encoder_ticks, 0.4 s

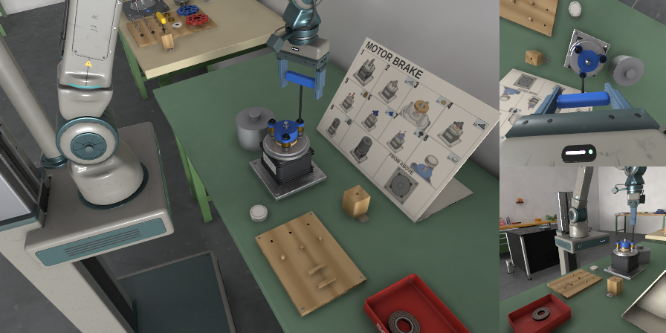R joints -4 19 -3 102 1 58 146, 539 14 265, 0 0 -100, -57 82 0, 84. Torso joints 545. Base. Camera 247 -672 737, 15 70 -70, 95 -29 -8
1998,2270,2009,3213,2064,2711,3705,84,545,0,0,2048

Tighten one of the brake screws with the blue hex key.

1986,2264,1994,3205,2072,2726,3760,74,545,0,0,2048
